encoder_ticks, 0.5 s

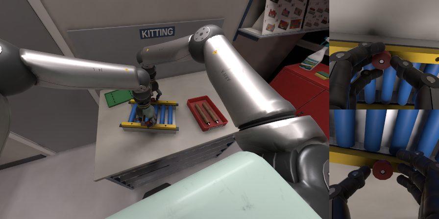R joints 108 11 -134 65 -59 32 66, 667 -162 951, 0 0 -100, 18 98 0, 41, tips 0 -30 145, 23 27 146, 0 28 147, -23 27 146. L joints 112 -6 -120 89 -58 22 70, 492 -74 953, 0 0 -100, 43 90 0, 24, tips 0 18 144, 23 -8 143, 0 -24 147, -23 -8 143. Torso joints 755. Base. Head -22 49. Camera 130 -30 1478, 60 -25 -76, -38 -93 0
3277,2174,527,2785,1371,2415,2803,41,0,-30,145,23,27,146,0,28,147,-23,27,146,3326,1980,684,3061,1384,2303,2844,24,0,18,144,23,-8,143,0,-24,147,-23,-8,143,755,0,0,2048,1794,2606

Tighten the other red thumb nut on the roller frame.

3291,2166,496,2793,1401,2437,2086,40,0,-31,145,23,28,146,0,28,147,-23,28,147,3414,1929,573,3095,1550,2360,2197,10,0,11,141,23,-14,145,0,-12,144,-23,-14,145,755,0,0,2048,1794,2606
